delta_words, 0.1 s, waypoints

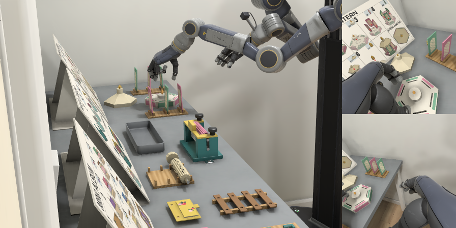R 185 481 2134, -64 74 -22, -29 4 96, 96, tips 15 -12 123, 21 106 124, 4 106 125, -13 107 122, -28 104 102. L -43 517 2091, -1 97 24, 99 4 -12, 52, tips 15 -13 124, 24 -80 125, 6 -80 126, -10 -40 66, -21 -39 60. Base. Camera 630, -1 30 95, 100 4 0

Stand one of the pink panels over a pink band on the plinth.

R near 1 tipaway 0 L right 41 up 26 near 74 tipaway 5 ccw 14 tipright 1 close 1i500501500r500500500l500500500 B500500500
